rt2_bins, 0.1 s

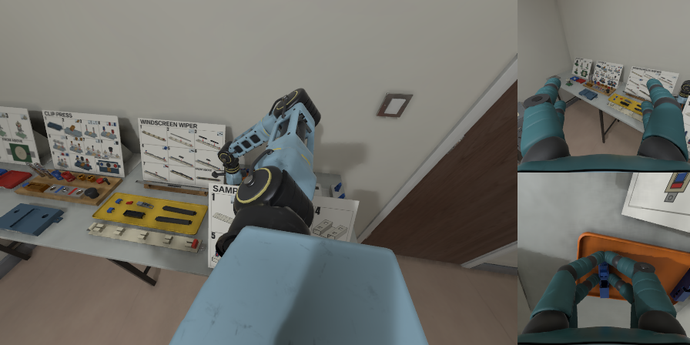R 255 -575 21, -5 -1 -100, 24 -97 0, 0, tips 19 -4 131, 19 7 131, -19 13 131, -19 -13 131. L 454 140 517, 62 -78 -7, -78 -62 -6, 112, tips 19 66 131, 19 -66 131, -19 -66 131, -19 66 131. Base. Head -80 44. Camera 66 -82 639, 13 -71 -70, -98 -18 0

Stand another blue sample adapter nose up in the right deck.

0 128 128 131 128 128 128 255 128 130 126 128 126 125 128 125 126 128 131 126 128 128 128 128 128 128 0 128 128 128 128 128 128 128 128 128 128 128 128 128 128 128 128 128
